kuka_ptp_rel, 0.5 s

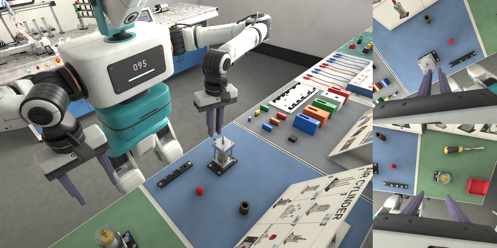R joints 139 73 -121 134 -69 92 63, 304 -288 233, 0 0 -100, -8 -100 0, 71. L joints 100 37 -93 122 -82 88 -120, 355 116 178, 0 0 -100, -42 -91 0, 19. Torso joints 333. Base. Camera 696 -318 684, -57 51 -65, 71 70 -7

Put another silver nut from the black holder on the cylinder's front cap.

R: PTP_REL {A1 0.17, A2 -0.07, A3 0.14, A4 -0.09, A5 0.25, A6 0.17, A7 0.00}
L: PTP_REL {A1 3.25, A2 -6.28, A3 -1.52, A4 0.31, A5 2.63, A6 -2.47, A7 42.43}
SET_torso({t1 -1.5})
